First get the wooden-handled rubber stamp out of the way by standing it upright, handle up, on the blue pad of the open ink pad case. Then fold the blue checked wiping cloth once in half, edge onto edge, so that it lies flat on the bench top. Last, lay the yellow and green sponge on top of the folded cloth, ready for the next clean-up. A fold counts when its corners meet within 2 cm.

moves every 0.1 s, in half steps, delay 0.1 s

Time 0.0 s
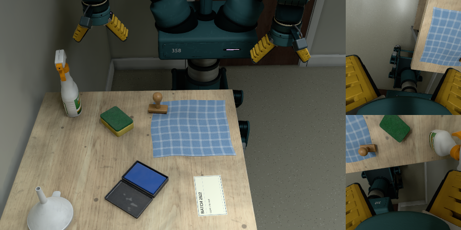C544 R446646482500600500400500500087e451576564 L564648456500600500400500500087e584584537

hold
R506506501498496499500
R513514500496490498496
R529530500495480497500
R543548502491470496493
R560564503487458494500
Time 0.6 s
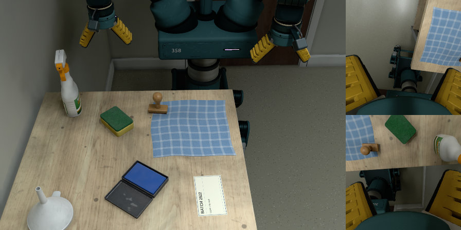C544 R450651482502600497401501489080e452576564 L564648456500600500400500500087e584584537

R572574502485450493495
R576578502484446492500
R576582502482446492496
R569574503484450492500
R565568503485454493500
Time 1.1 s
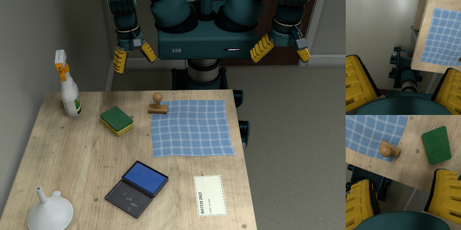C544 R470671483512598486416502445072e452577560 L564648456500600500400500500087e584584537

R550550501489466495500
R532534502493476497500
R515516500495488497500
R506506501498496499497
hold
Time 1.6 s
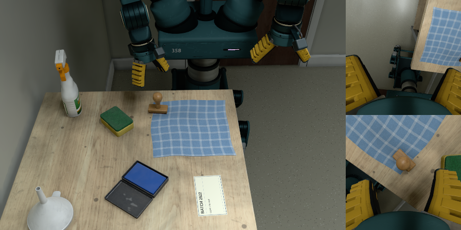C544 R479681483519597482432500427072e452580554 L564648456500600500400500500087e584584537

R500500500500500500500
hold
hold
hold
R503514497500500500497
R506532492500500500492
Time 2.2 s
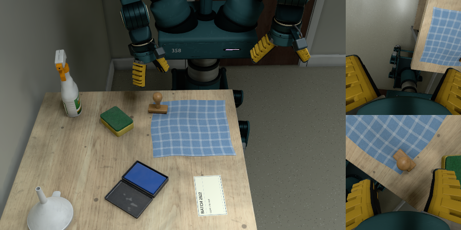C544 R479681483519597482432500427070e452580554 L564648456500600500400500500087e584584537

R509552489
R510560487500500500492
R511556490
R509544491500500500495
R507532494
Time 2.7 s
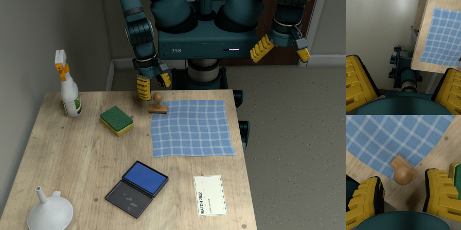C544 R482694480519597483432500427057e453585544 L564648456500600500400500500087e584584537

R503522497
R501510498
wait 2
R500500500500500500460
R500500500500500500460
R500500500500500500460
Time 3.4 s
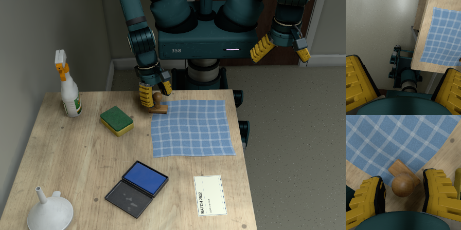C544 R483699479519597483432500427054e454588540 L564648456500600500400500500087e584584537

hold
R500500500500500500460
R500500500500500500472
hold
hold
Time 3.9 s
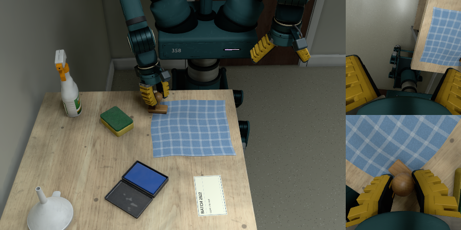C544 R482699479519597482432500427026e454588540 L564648456500600500400500500087e584584537

hold
hold
hold
R501490498
R502476496500502500500
R500456491500506500500
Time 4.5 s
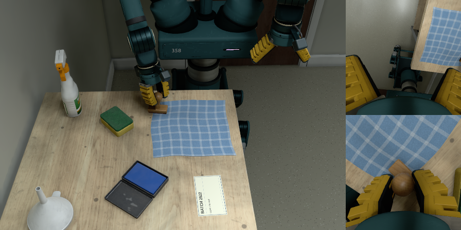C544 R482698479519597483432500427026e454588540 L564648456500600500400500500087e584584537

R499442484500508500500
R497446463500510500500
R494462442500514500500
R491480419500518500500
R490494403500520500500
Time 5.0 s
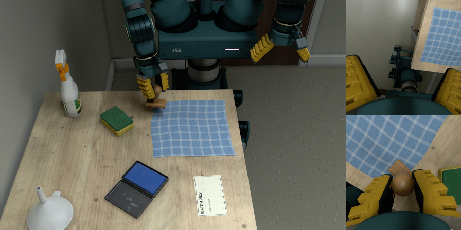C544 R482685469517597481425500434025e455586541 L564648456500600500400500500087e584584537

R490500397500520500500
R490500392499522502500
R488500391497522501500
R489500394497520501500
R489500394498522499500
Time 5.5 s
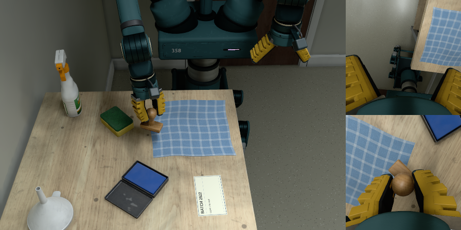C544 R479685444513597479414500448025e460596527 L564648456500600500400500500087e584584537

R490502397498522499500
R490508401497518501500
R490514412499514502500
R493526433500510500500
R495536454498506499500
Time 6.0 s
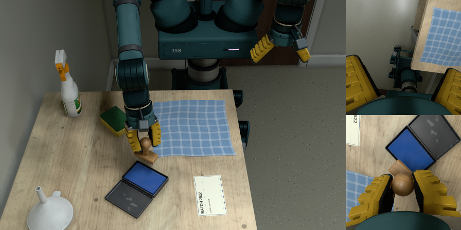C544 R476687416509597477406500465025e468621508 L564648456500600500400500500087e584584537

R497532472
R496522485
R498510495
hold
hold
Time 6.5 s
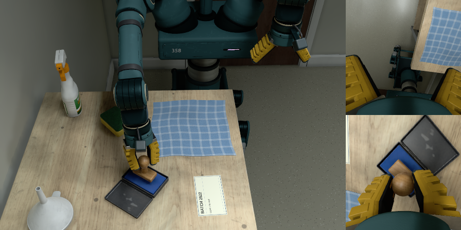C544 R476693411509597476406500466025e470628505 L564648456500600500400500500087e584584537

R500500500
R500504500
R500508500
R500510500
R500510500
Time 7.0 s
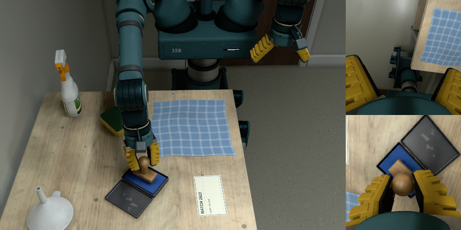C544 R476694411509597476406500466025e470628505 L564648456500600500400500500087e584584537

R500510500
R500512500
R500500500
hold
hold
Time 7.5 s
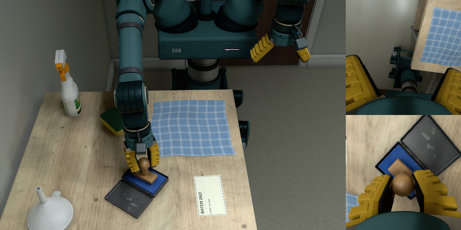C544 R475695411509597475406500466025e469629505 L564648456500600500400500500087e584584537

hold
hold
hold
R500500500500500500533
hold
R500498500
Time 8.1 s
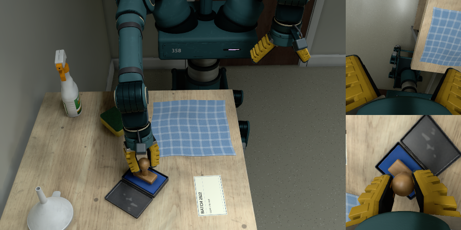C544 R476695411509597476406500466025e469629505 L564648456500600500400500500087e584584537

hold
hold
hold
hold
hold
R499490502 L495510502500508500500
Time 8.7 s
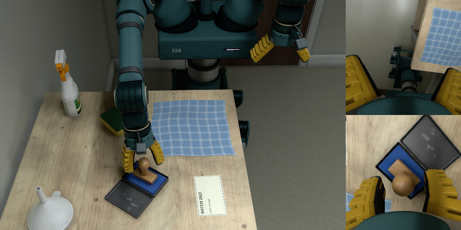C544 R476695411509597475406500466055e469629505 L564648456500600500400500500087e584584537

R499474506 L488522503500518500492
R496454514 L476540504500532500500
R494442523501496503496 L469554505500544500485
R498452539503484503500 L464562506500552500500
R504470554505470504500 L462566507500554500478
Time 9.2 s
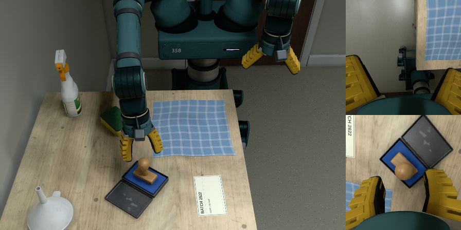C544 R475685415509597476407499464055e468621508 L559657457500600500404500526085e583586535

R510494569507456508493 L459568508500556500500
R512510578508448510490 L460566506500554500491
R514518584508444510500 L462570507500554500500
R513520583507444510495 L462566507499554502492
R513524581508444510500 L462566507499554502500
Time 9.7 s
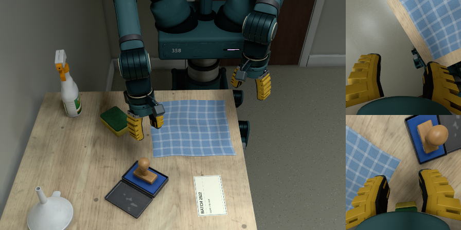C544 R478686434509599485432496427042e463606518 L548676459500600501429500571055e581591529

R513528577508444510496 L462566507500554500491
R513536568508444510500 L460568506500556500500
R510544560508444510497 L460566506498554499492
R510550555508446510500 L462564507497552501500
R508548550508450510497 L464560506499550502496
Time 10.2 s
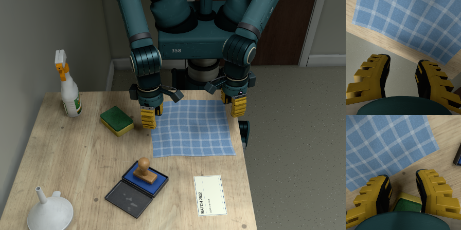C544 R481695453504600496478497403038e459601523 L538694461500600500473500596039e578599521

R506534536506464507500 L476544504500536500500
R505522522503476503500 L485530504500524500500
R501512512502488501500 L490514502
R500504504502496501500
hold
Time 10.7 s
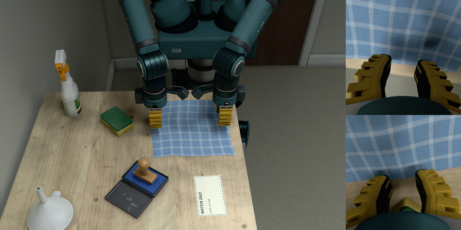C544 R482702460500600500503500400036e459601523 L533702462500600500497500600037e575605516

L502500501500500500500
R500502500 L502502501
R500514500 L502514501
R501528498 L503528499
R503538499 L503538499
R503540499 L500540500
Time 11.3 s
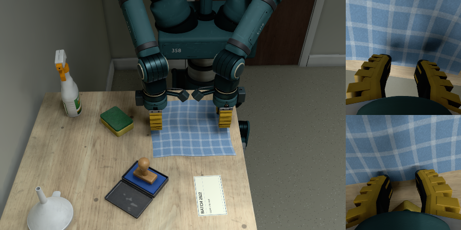C544 R482705460500600500503500400036e459603521 L533705462500600500497500600037e575606515

R502530501 L500530500
R500516500 L500518500
R500508500
hold
hold
